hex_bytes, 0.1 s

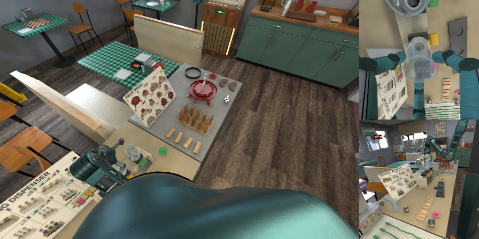R -303 645 184, -1 100 -1, 36 -1 -93, 50, tips 0 -34 152, 29 17 152, -28 16 152. Base. Head -25 55. Camera 924, 0 82 57, 100 0 0

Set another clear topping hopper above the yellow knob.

7F57FB808800800800C27800800800800800800800800800800800800800800
